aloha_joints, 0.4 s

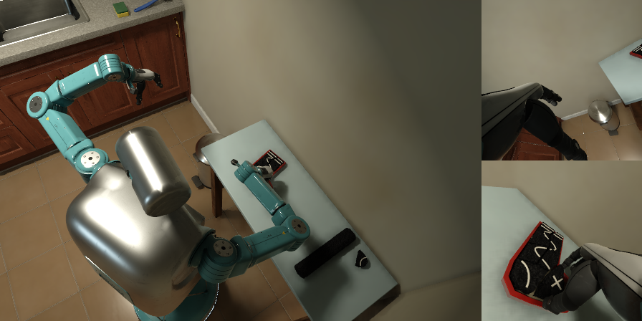R joints 69 31 -82 106 27 -95 97, 517 -141 843, 0 0 -100, 91 -42 0, 44, tips 16 7 124, 15 86 126, 6 45 62. L joints 94 83 -55 124 83 -88 39, 431 368 1130, 0 0 -100, -100 0 0, 96, tips 15 12 123, 21 -106 124, 4 -106 125. Torso joints 284. Base. Camera -90 -367 2055, 45 25 -86, 58 -82 6
[1.649, 1.452, -0.959, 2.160, 1.452, -1.534, 0.686, 1.00, 0.015, 0.012, 0.123, 0.021, -0.106, 0.124, 0.004, -0.106, 0.125, 1.196, 0.534, -1.424, 1.849, 0.470, -1.662, 1.689, 0.46, 0.016, 0.007, 0.124, 0.015, 0.086, 0.126, 0.006, 0.045, 0.062, 0.284, 0.000, 0.000, 0.000]

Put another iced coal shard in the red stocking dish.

[1.649, 1.452, -0.959, 2.160, 1.452, -1.534, 0.686, 1.00, 0.015, 0.012, 0.123, 0.021, -0.106, 0.124, 0.004, -0.106, 0.125, 1.194, 0.532, -1.435, 1.843, 0.466, -1.653, 1.697, 0.30, 0.017, 0.020, 0.123, 0.016, 0.074, 0.125, 0.006, 0.045, 0.062, 0.285, 0.000, 0.000, 0.000]
